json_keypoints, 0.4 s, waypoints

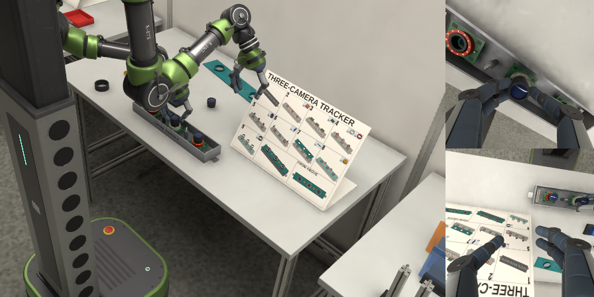R 444 -293 271, 0 0 -100, -22 97 0, 51, tips 0 -35 145, 12 34 146, -12 34 147. L 362 -44 65, -1 1 -100, 51 -86 -1, 27, tips 0 23 145, 12 -22 146, -12 -22 146. Base. Camera -598 -1138 1123, 58 51 -63, 71 -70 8
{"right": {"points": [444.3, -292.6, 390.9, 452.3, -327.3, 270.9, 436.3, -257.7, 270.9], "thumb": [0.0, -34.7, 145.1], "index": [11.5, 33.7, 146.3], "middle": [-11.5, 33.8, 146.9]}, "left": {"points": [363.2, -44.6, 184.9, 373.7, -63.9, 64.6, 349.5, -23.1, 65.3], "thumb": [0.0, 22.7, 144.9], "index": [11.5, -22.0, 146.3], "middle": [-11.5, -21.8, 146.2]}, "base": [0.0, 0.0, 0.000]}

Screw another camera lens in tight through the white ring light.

{"right": {"points": [445.2, -293.1, 390.7, 452.8, -327.6, 270.5, 436.8, -257.6, 270.8], "thumb": [0.0, -34.9, 145.2], "index": [11.5, 33.9, 146.3], "middle": [-11.5, 34.4, 146.9]}, "left": {"points": [361.0, -43.6, 183.8, 356.5, -58.8, 63.7, 365.2, -26.9, 63.9], "thumb": [0.0, 13.6, 142.9], "index": [11.5, -13.3, 144.6], "middle": [-11.5, -13.3, 143.6]}, "base": [0.0, 0.2, 0.000]}
